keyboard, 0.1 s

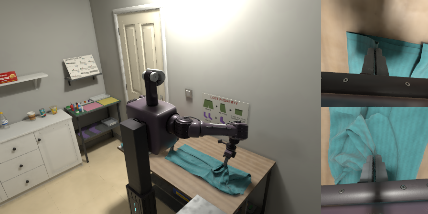R 402 994 1241, -25 97 -4, 53 17 83, 4. L 28 1040 1531, -11 97 -20, 70 22 68, 2. Base. Camera 1100, -3 39 92, 100 7 0

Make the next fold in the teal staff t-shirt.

R> d3 f11 w4 k1 q1 l1 x1 L> d2 f5 w3 k1 x2
